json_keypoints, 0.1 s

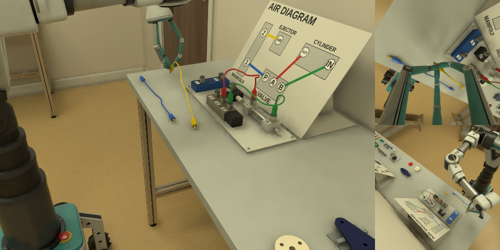R 537 89 80, 10 -28 -95, 17 -94 29, 2, tips 0 -1 196, 10 4 198, -10 4 198. Base. Camera 162 -897 494, 35 78 -52, 91 -41 0
{"arm": {"points": [524.7, 122.2, 194.4, 535.1, 98.9, 76.7, 538.8, 78.2, 83.1], "thumb": [0.0, -1.4, 196.2], "index": [9.6, 4.0, 198.1], "middle": [-9.6, 3.7, 198.2]}, "base": [0.0, 0.0, 0.000]}

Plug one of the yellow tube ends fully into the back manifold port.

{"arm": {"points": [545.9, 195.1, 192.5, 562.7, 144.8, 84.4, 566.0, 127.9, 94.6], "thumb": [0.0, 4.2, 194.0], "index": [-4.4, -2.9, 192.0], "middle": [4.6, -3.0, 192.1]}, "base": [-0.1, 0.0, 0.000]}
